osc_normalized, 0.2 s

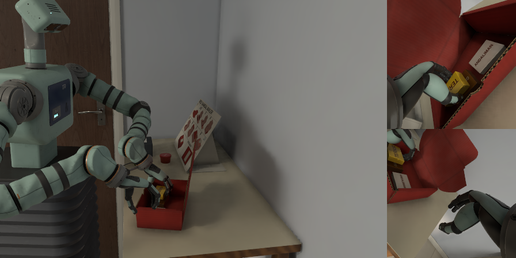R 407 -283 137, 20 -1 -98, 92 35 19, 40, tips 12 13 104, 18 66 105, 3 65 105. L 425 -23 49, 2 19 -98, -99 14 1, 37, tips 12 -15 104, 18 -64 105, 3 -64 105. Base. Camera 529 -1098 610, 1 96 -28, 100 0 3

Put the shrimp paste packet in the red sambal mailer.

[0.000, -0.003, -0.001, 0.000, 0.000, 0.000, 0.01, 0.000, 0.000, 0.000, 0.000, 0.000, 0.000, 0.000, 0.000, 0.000, 0.000, -0.004, -0.054, 0.000, 0.000, 0.000, 0.46, 0.002, 0.065, 0.022, 0.006, -0.038, 0.011, -0.001, -0.023, 0.009, 0.000, 0.000, 0.000]
